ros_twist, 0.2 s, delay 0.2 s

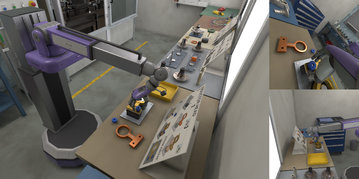R 727 -37 953, -1 0 -100, -73 -68 1, 38, tips 15 21 122, 24 74 123, 6 74 122, -8 32 79, -18 32 70. Camera 1012 -617 1594, -37 69 -62, 86 50 4

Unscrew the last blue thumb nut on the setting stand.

twist: {linear: {x: 0.000, y: 0.000, z: 0.000}, angular: {x: 0.00, y: 0.00, z: 0.00}}
gripper: {position: 0.022}
thumb: {thumb_x: 0.000, thumb_y: 0.033, thumb_z: 0.000}
index: {index_x: 0.000, index_y: -0.037, index_z: 0.000}
middle: {middle_x: 0.000, middle_y: -0.037, middle_z: 0.000}
ring: {ring_x: 0.000, ring_y: 0.000, ring_z: 0.000}
little: {little_x: 0.000, little_y: 0.000, little_z: 0.000}
